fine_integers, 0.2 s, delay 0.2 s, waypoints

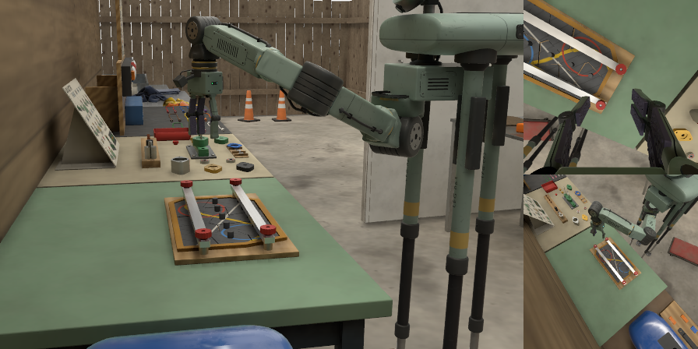R 707 -78 191, 0 0 -100, 47 -88 0, 66. Base. Camera 864 1446 428, -19 -96 -22, -98 19 0
70673,-7828,19143,30424,7668,62,6629,0,0,0

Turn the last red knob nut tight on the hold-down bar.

65769,-6855,19943,30468,7687,-21,6631,-9,-1,0
